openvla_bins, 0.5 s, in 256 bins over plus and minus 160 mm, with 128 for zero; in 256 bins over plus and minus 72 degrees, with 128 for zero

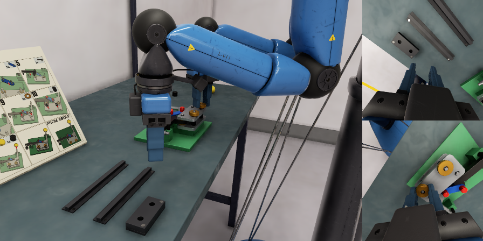R 65 -58 913, -3 93 37, -87 16 -47, 27. L -52 58 560, -3 93 37, -17 -37 91, 32. Base. Camera 379, 3 -93 -37

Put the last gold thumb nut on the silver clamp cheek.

128 128 128 126 203 158 58 128 128 128 128 128 128 87 128 128 128
